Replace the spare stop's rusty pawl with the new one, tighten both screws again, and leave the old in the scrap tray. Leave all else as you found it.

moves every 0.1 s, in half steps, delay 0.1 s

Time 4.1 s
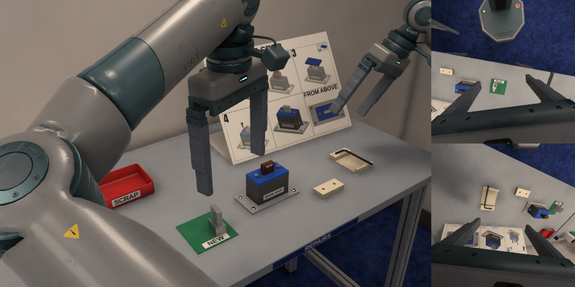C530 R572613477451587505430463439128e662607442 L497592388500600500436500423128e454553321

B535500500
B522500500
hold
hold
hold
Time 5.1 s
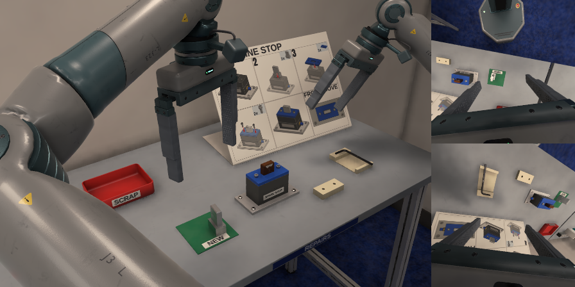C530 R564612483450587505430463439128e654607448 L490592394500600500436500423128e446553327

hold
hold
hold
R510500499499540494460e533462491 L505498496511496495460e486498478
R522502500496578488460 L511498495524492489460e469494453
R528504497494602484460 L513498492532488485460e459498439
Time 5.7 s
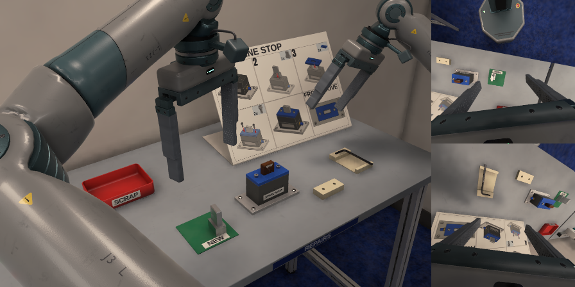C530 R565613483452587508424464446098e658603447 L490592394501600502436502423111e444552325

R529502493493602486460 L513496492532488485460
R527504496493596488460 L511498495527490484460
R530506498491596489477 L511498498527490484473
R534508496487604491500e445512528 L514498497529490481500
R534504492486608493500e429520534 L515496496532488481500
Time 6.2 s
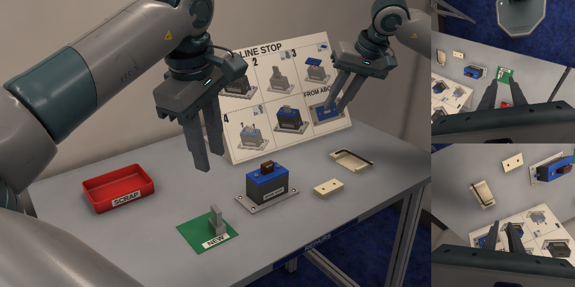C530 R570614483476592530405472510024e658593449 L493592394510597523444525421030e436556314

R529502488484602494500e445500528 L514496493528490483500
R525502488486590496500e467468521 L512496493524492485500
R522502488488578497500e487450513 L512494493522494486500
R523502487489574498500e494444508 L512496493522494486500
R522502486487578501500e496446507 L511494495522492486500
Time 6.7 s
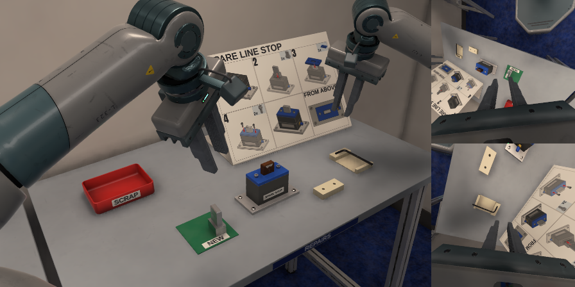C530 R575615482499596528431479569024e651588453 L495591393519589541453545424030e430563305

R522504486488586504500e497450505 L511494495523492484500
R521504483487592506500 L512494493524492482500
R522506481484608509500 L514494493529492478500
R523508479483624511500 L514494493533490476500
R523508479484636516500 L510494492527492482500
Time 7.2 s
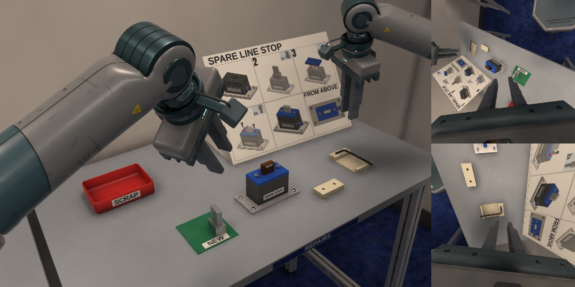C530 R579616479510598515487486598024e651581453 L498591393526578557464562431030e426572296

R521510480488642518500e528486487 L507494493e492534473
R517510482493644522500
R514518486496636521500 L504498498501500498500
R513538487496600517500
R515564488498558511500
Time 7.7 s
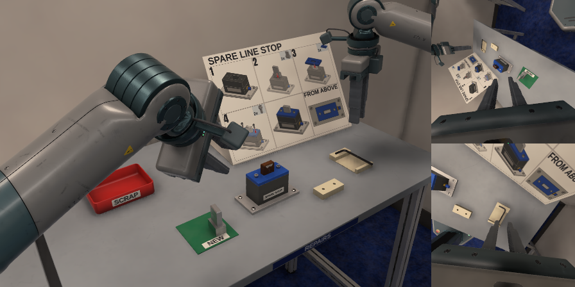C530 R583619477503600500575498566024e659579449 L499590392529571564470571436030e425576293

R511584491499524504500 L498498496
R509590494
R504566498
hold
hold
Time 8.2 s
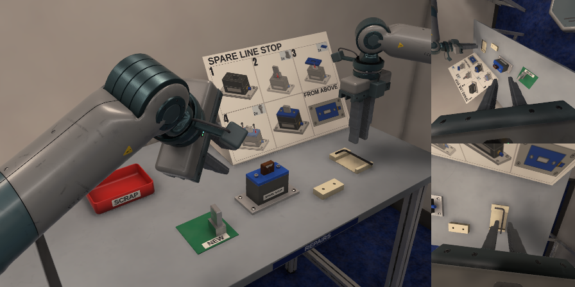C530 R585635476500600499585500552024e664580446 L499590392529571564470571436030e425576293

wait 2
R499498497
hold
L501496496
hold
R499498497
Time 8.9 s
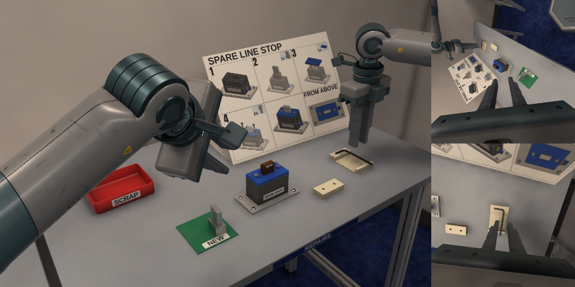C530 R585636476500600499585500553024e664580446 L499590392529571564470571436030e425576293

L501498496
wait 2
R498524496
R496548495
R496560495
R498552496
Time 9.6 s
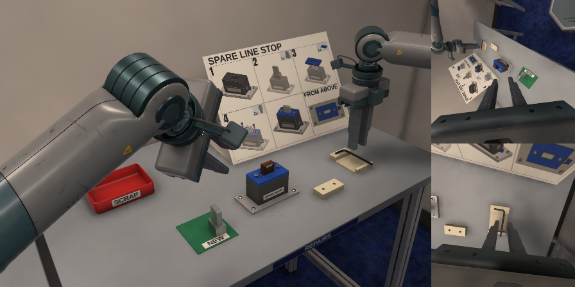C530 R585640476500600499585500553024e664580446 L499590392529571564470571436030e425576293

R499532497
hold
hold
hold
hold
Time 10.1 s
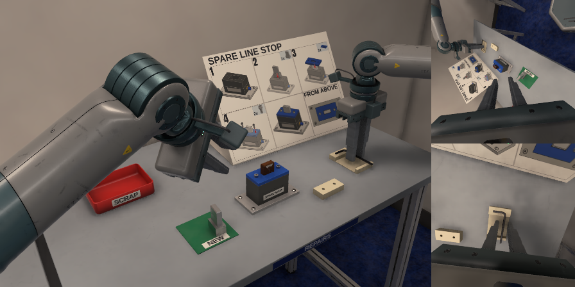C530 R584646476500600499585500553024e664581445 L499590392529571564470571436030e425576293

R499498497502500501476
hold
hold
hold
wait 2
R502466497
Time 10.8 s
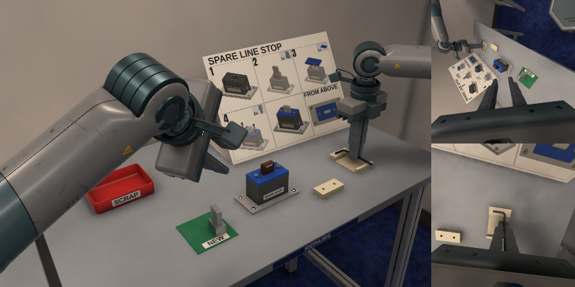C530 R584646476500600500585500553004e665581445 L499590392529571564470571436030e425576293

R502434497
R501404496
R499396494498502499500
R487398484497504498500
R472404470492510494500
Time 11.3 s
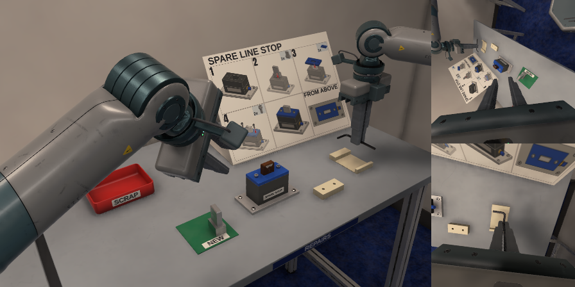C530 R584630475500600499585501552004e663580446 L499590392529571564470571436030e425576293

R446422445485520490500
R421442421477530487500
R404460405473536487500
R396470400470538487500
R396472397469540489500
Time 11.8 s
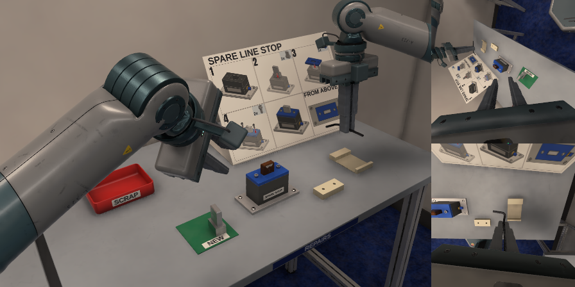C530 R569619461505599485594500535003e644582456 L499590392529571564470571436030e425576293

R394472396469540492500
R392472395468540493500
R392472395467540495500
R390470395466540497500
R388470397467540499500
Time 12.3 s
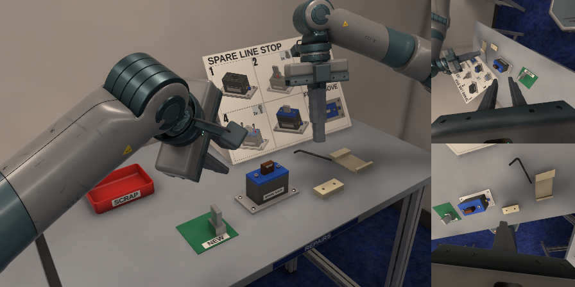C530 R547614441503593462600500507000e623584462 L499590392529571564470571436030e425576293

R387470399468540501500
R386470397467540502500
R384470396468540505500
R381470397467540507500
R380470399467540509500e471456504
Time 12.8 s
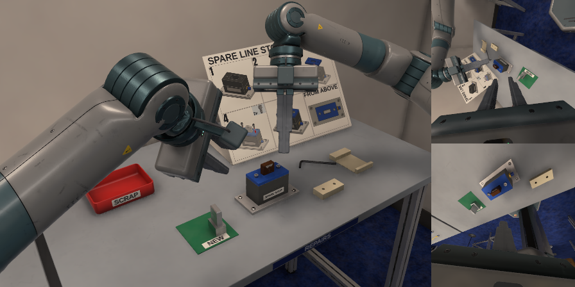C530 R524608421489582444598500480000e609587463 L499590392529571564470571436030e425576293

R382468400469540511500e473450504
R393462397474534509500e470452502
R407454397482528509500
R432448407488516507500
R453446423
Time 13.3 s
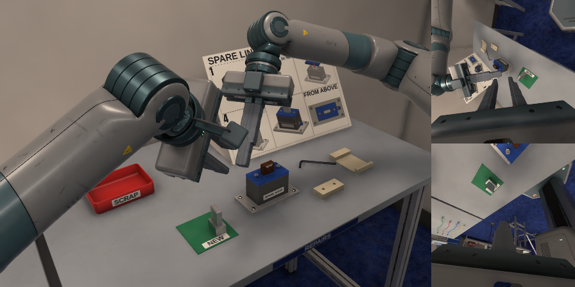C530 R504601401472571436591499459000e600579463 L499590392529571564470571436030e425576293

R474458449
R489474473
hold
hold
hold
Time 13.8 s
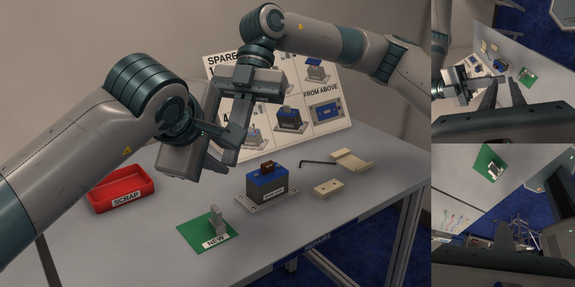C530 R500596395470570435591500458000e595576463 L499590392529571564470571436030e425576293

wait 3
R502498497
hold
hold
R533510534509478497524
R562520570521456494500
R587530601529436493500
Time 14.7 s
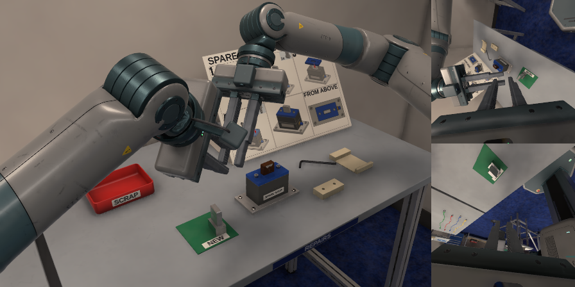C530 R504597399477573436594501466024e596576463 L499590392529571564470571436030e425576293

R594532611531430494500
R596534612532426495500
R595534614534426499500e503482499
R594534615535426502500e520460499
R592532619534426506500e540442498
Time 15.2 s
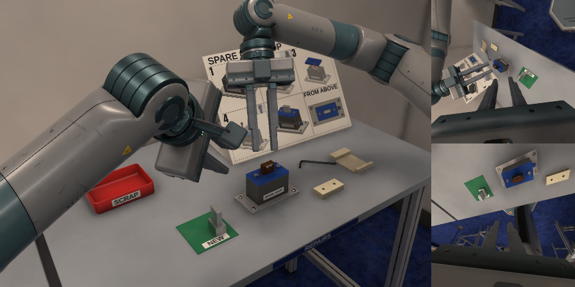C530 R522604422507586450599501515024e597574463 L499590392529571564470571436030e425576293

R591532620532426509500e555436496
R589530622533426512500e567440494
R586530620531428516500e578446492
R583530620529428517500e587452488
R580530618527428520500e597472488
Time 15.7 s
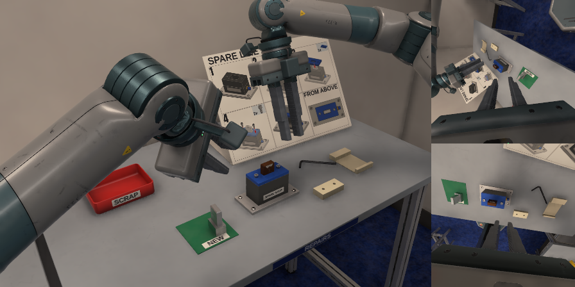C530 R539611446517595475579501562024e611562462 L499590392529571564470571436030e425576293

R580530618525428524500e603496487
R579528615521426526500
R576530610518428527500
R566542596515436524500
R553558579512448522500
